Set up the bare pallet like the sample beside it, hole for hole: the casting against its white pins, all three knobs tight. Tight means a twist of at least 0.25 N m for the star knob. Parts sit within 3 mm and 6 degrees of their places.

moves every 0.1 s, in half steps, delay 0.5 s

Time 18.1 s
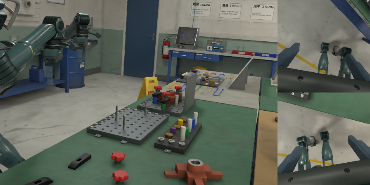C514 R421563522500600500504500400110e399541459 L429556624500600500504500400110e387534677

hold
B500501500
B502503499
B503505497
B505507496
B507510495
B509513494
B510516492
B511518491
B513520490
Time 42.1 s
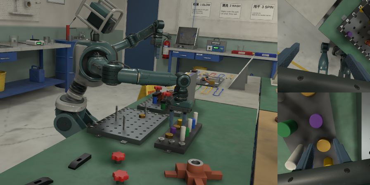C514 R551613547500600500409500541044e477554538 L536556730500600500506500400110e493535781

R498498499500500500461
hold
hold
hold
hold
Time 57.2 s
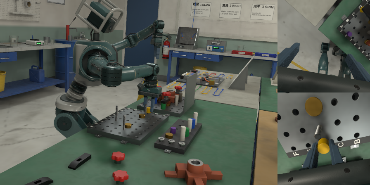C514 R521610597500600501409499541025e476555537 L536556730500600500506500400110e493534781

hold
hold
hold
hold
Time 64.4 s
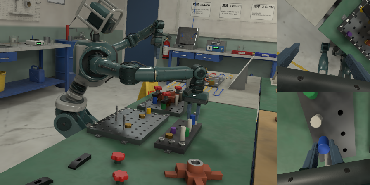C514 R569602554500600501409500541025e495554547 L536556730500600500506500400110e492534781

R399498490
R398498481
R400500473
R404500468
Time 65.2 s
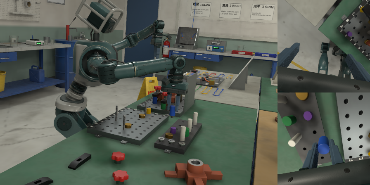C514 R540594551500600500409500541025e465553534 L536556730500600500506500400110e492534781

R404498488e405508515
R403500503e401490522
R403500518e396470533 Le499500502
R407500529e402466540
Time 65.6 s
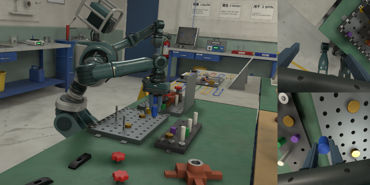C514 R519594544500600501409500541025e444556533 L536556730500600500506500400110e493534781

R413502534
R423506532
R445522523
R465536514
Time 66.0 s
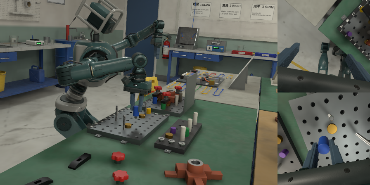C514 R499594543500600500409500541025e422554538 L536556730500600500506500400110e492534781

R483536508
R495526502
R500514500e500508500
hold
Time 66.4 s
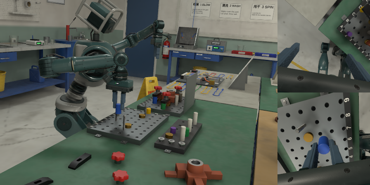C514 R481595550500600500409500541025e405553548 L536556730500600500506500400110e492534781

hold
R501498498
hold
hold
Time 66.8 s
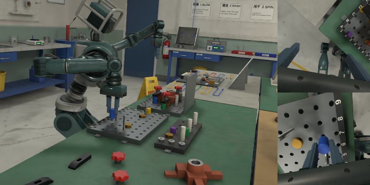C514 R477602551500600501409499541025e403553550 L536556730500600500506500400110e492534781

R500500500
R500504500
R500508500
R500510500
R500510500
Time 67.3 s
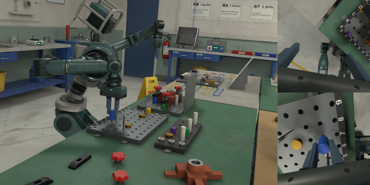C514 R478602551500600501409500541025e403554550 L536556730500600500506500400110e493534781

R498510499
R498510499
R498510499
R500512500
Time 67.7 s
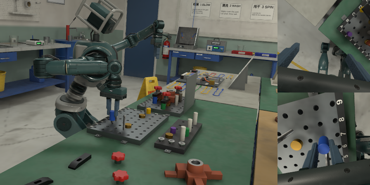C514 R478604551500600501409500541025e403554550 L536556730500600500506500400110e493534781

R500512500
hold
R500504500
hold
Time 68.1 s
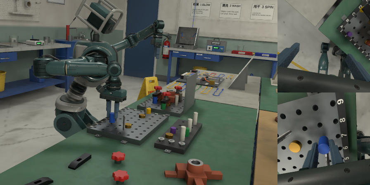C514 R477606551500600501409500541025e402554550 L536556730500600500506500400110e493534781

hold
R500504500500500500514
R500504500500500500513
hold
hold
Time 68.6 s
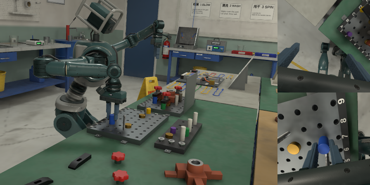C514 R477608551500600501409500541025e403554550 L536556730500600500506500400110e493534781

R500494500
R499484502
R497472501
R498464499e500502500
R501470498e504504497
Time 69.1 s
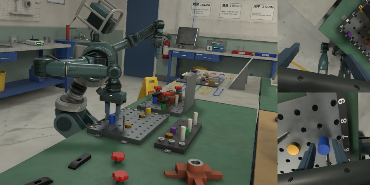C514 R477608551500600501409500541038e403554550 L536556730500600500506500400110e493534781

R501486498
R500496500
hold
hold
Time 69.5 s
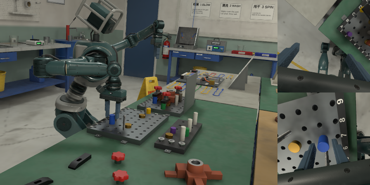C514 R477604551500600501409500541038e402553550 L536556730500600500506500400110e493534781

R505480498
R516460494
R541458488
R565470484e568470459
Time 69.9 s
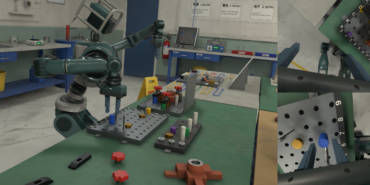C514 R477601551500600501409500541038e403554550 L536556730500600500506500400110e493534781

R581484479
R587494475
R591500477
R593502477
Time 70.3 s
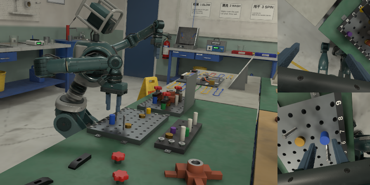C514 R480595550500600501409500541038e408552546 L536556730500600500506500400110e493534781

R591502477
R589500476
R590500474
R592500473
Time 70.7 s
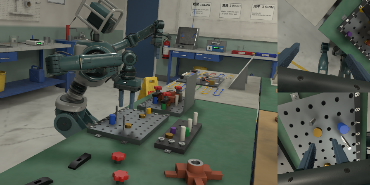C514 R497592545499600501409499541038e426549537 L536556730500600500506500400110e492534781

R592500473
R592498475
R592498475
R591500477e590510520 Le500500500
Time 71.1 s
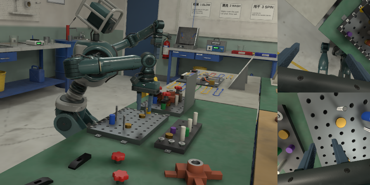C514 R517592540499600501409499541038e446551533 L536556730500600500506500400110e492534781

R587508475
R579520473
R556546480
R533562487
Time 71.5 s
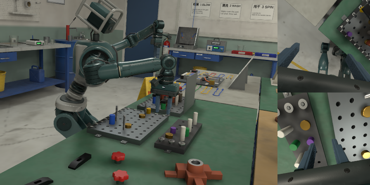C514 R537592535499600501409499541038e467555535 L536556730500600500506500400110e492534781

R512562493
R504552497
R501538498
R501524498
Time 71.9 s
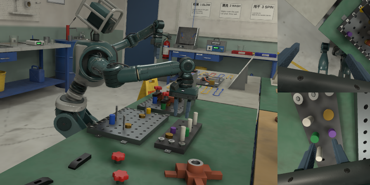C514 R555596530499600502409499541038e483557540 L536556730500600500506500400110e492534781

R500512500
R500506500
hold
hold
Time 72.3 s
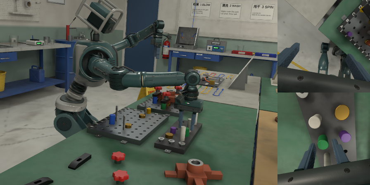C514 R557608529499600501409499541038e484560541 L536556730500600500506500400110e492534781

hold
R500496500500500500494
R500494500500500500462
hold
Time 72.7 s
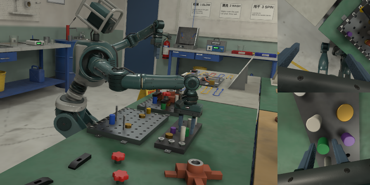C514 R557611529500600501409500541038e484560541 L536556730500600500506500400110e492534781

hold
hold
hold
hold
R500490500
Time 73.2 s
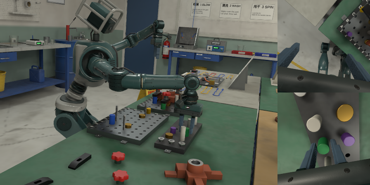C514 R557610529500600501409500541026e484560541 L536556730500600500506500400110e492534781

R500480500
R500472500
R500468500
R500462500
R495456502
R472458502
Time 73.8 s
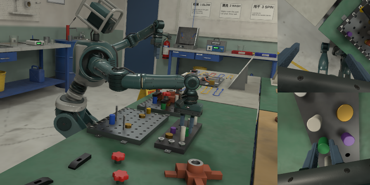C514 R557609529500600501409500541025e484560541 L537556730500600500506500400110e492534781

R445464500
R421478498
R410492495
R405500486
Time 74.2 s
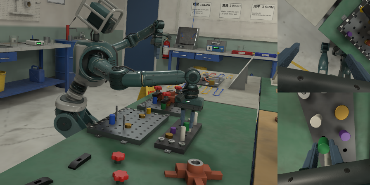C514 R557602529500600501409500541025e484558541 L536556730500600500506500400110e492534781

R407500476
R406500469
R407500467
R404500468e410486504
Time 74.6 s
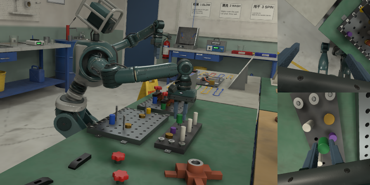C514 R545595529500600500409500541025e469556535 L536556730500600500506500400110e492534781

R405498473e412490509
R403498485e408490516
R402498500e407488523
R410502517
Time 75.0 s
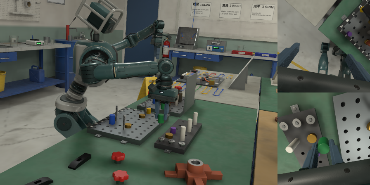C514 R524596523500600500409500541025e448551533 L536556730500600500506500400110e492534781

R425508528
R446524525
R468536516
R484536506
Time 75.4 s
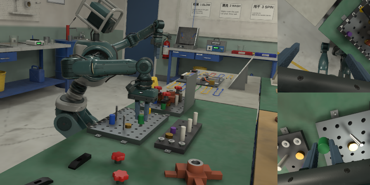C514 R503596519500600500409500541025e428549537 L536556730500600500506500400110e492534781

R493526501
R497514501
hold
R500500500
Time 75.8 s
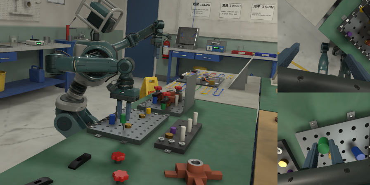C514 R489599524500600500409500541025e416547542 L536556730500600500506500400110e492534781

hold
hold
R500500500
R497504501
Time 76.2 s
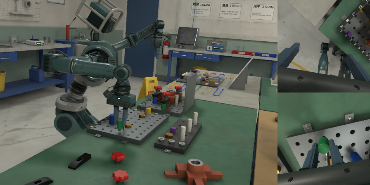C514 R488604524500600501409500541025e415547542 L536556730500600500506500400110e492534781

R497508501
R499508502
R499510502
R500512500
R500510500e500508500
R500512500
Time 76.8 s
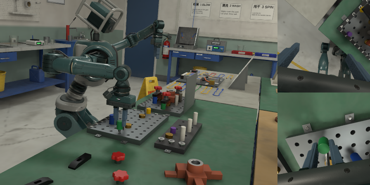C514 R487605524500600501409500541025e414547542 L536556730500600500506500400110e492534781

R500510500
R498510499
hold
R498504499
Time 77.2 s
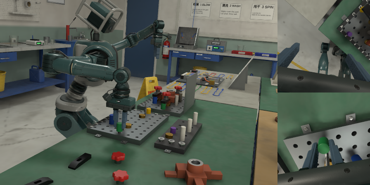C514 R487608525500600501409500541025e414548542 L536556730500600500506500400110e492534781

hold
hold
R500504500500500500515
R500504500500500500513
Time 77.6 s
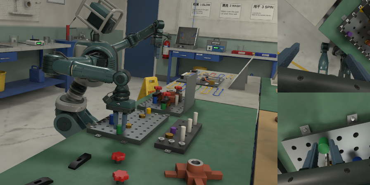C514 R487610525500600501409500541025e415548542 L536556730500600500506500400110e493534781

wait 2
R500494500
R498484499
R500472500
R501464503
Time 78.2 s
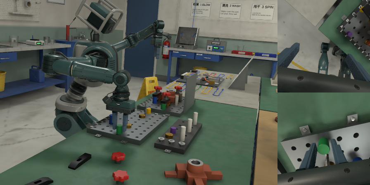C514 R487610524500600501409500541038e415548542 L536556730500600500506500400110e493534781

R501470503
R500484500
R500496500
hold
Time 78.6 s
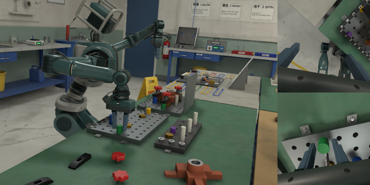C514 R487608524500600501409500541038e414548543 L536556730500600500506500400110e493534781

hold
R506476501500500500494
R516454503e515504492
R539452512
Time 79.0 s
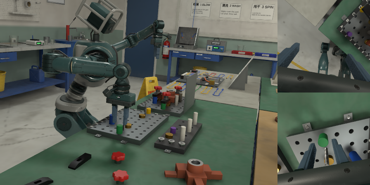C514 R487603525500600501409500541038e414547543 L536556730500600500506500400110e493534781

R561464520
R578478528499500502500
R586488534
R590494534
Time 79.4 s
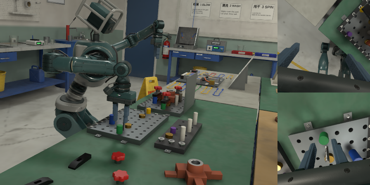C514 R489598525500600501409500541032e416547542 L536556730500600500506500400110e493534781

R592498535
R591500536
R588500537
R586498538
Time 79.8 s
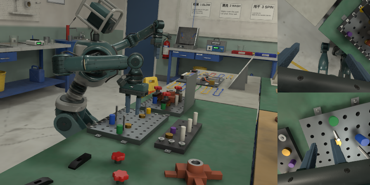C514 R504592531499600500409499541032e431548536 L536556730500600500506500400110e492534781

R583496539
R584496542
R585496545e593514518
R584496546e590508525
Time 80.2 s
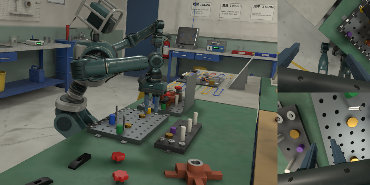C514 R524592538499600500409499541032e451552533 L536556730500600500506500400110e492534781

R581494549
R581496549
R581496549
R581500549
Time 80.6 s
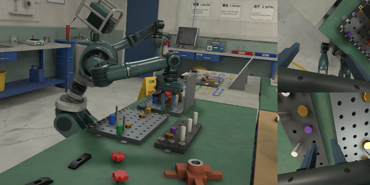C514 R542591547499600501409499541032e471556536 L536556730500600500506500400110e492534781

R577506548
R562528538
R543548527
R523556513
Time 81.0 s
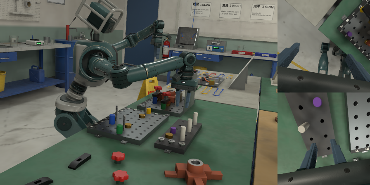C514 R560590558499600500409499541032e490557544 L536556730500600500506500400110e492534781

R509552504
R503538499
R499526497
R498514499
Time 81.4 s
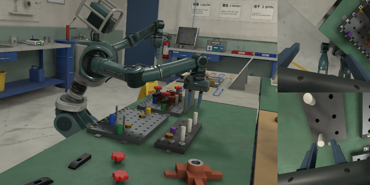C514 R574595566499600500409499541032e502559553 L536556730500600500506500400110e492534781

R500506500
hold
hold
hold
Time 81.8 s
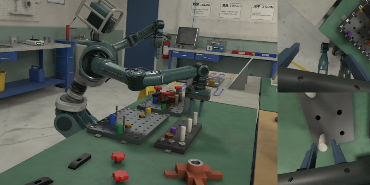C514 R575604567499600500409499541032e502562553 L536556730500600500506500400110e492534781

R503498499500500500494
R504498497500500500468
hold
hold
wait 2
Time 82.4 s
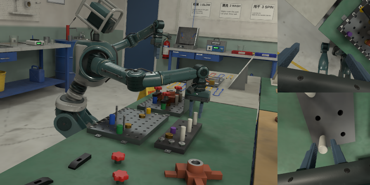C514 R575605567500600500409500541032e502562553 L536556730500600500506500400110e492534781

hold
R500490500
R500480500
R500472500
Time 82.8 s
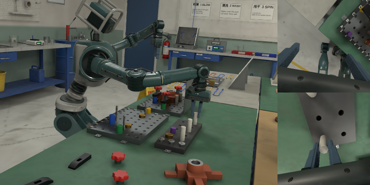C514 R575605567500600500409500541019e503562554 L536556730500600500506500400110e492534781

R500468500
R496460498
R489458499
R463468498
R436482496
R414494495
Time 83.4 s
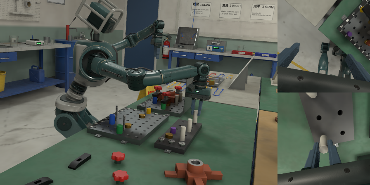C514 R575600566500600500409499541019e503560554 L536556730500600500506500400110e492534781

R404498492
R400500491
R400500491
R399500494
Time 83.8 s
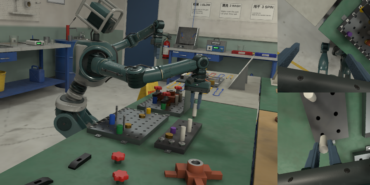C514 R570593566500600500409500541019e498559549 L537556730500600500506500400110e492534781

R397500498
R398500505
R399498512
R402500520
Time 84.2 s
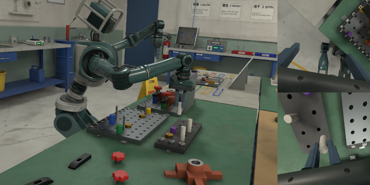C514 R550593564500600500409500541019e479558539 L536556730500600500506500400110e492534781

R406500526e416484496
R410502531e424488502
R418504532e429488504
R434514526e442490506
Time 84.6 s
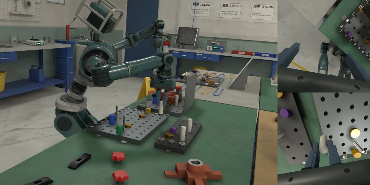C514 R528593565500600500409500541019e459553534 L536556730500600500506500400110e492534781

R454524518
R473524510
R489522504
R497514501
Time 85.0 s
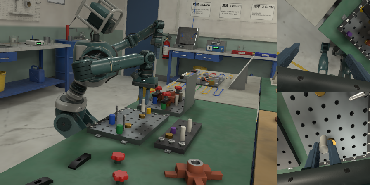C514 R508593570500600500409500541019e442550534 L536556730500600500506500400110e493534781

hold
hold
hold
R499500502
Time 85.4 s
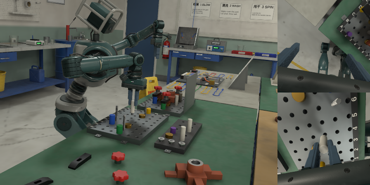C514 R499598574500600500409500541019e436548535 L536556730500600500506500400110e493534781

R498504504
R498506504
R499508502
R500510500
R500512500
